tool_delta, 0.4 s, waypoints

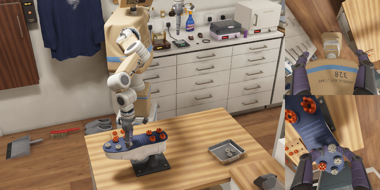R -95 895 1138, 0 100 0, -15 0 -99, 19, tips 0 -19 146, 0 17 146. L 186 611 1838, 0 100 0, -14 0 -99, 126, tips 0 75 146, 0 -74 147. Base. Camera 1880, -2 50 87, 100 4 0

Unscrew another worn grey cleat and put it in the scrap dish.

R500501497500500500485t500516494i500477490 L500500500
